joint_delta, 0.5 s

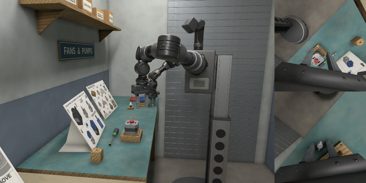R joints 88 64 -125 93 -54 -3 -32, 434 -516 816, 0 0 -100, 49 87 0, 39. L joints 129 67 -125 134 -81 11 -79, 364 417 1042, 0 0 -100, 79 61 0, 42. Torso joints 778. Base. Camera 144 1563 1344, 21 -96 -19, -98 -21 0

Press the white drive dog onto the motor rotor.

R500501500500500500499461 B500500500
